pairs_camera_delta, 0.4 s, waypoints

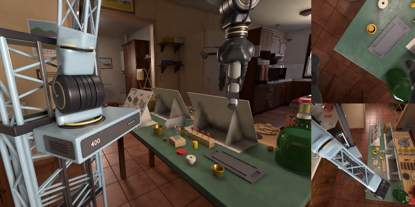R 246 -23 483, 2 98 21, 41 -20 89, 152, tips 0 -93 176, 30 125 157, 0 90 178, -30 125 157. Base. Camera 1210, -3 -98 -21

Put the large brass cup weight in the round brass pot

position x=-2 y=-1 z=-1 rotation rx=+0.0 ry=+0.0 rz=-0.2 thumb thumb_x=+0 thumb_y=+0 thumb_z=+0 middle middle_x=+0 middle_y=+0 middle_z=+0 | base forward=+20 left=+0 turn_left=+2.3
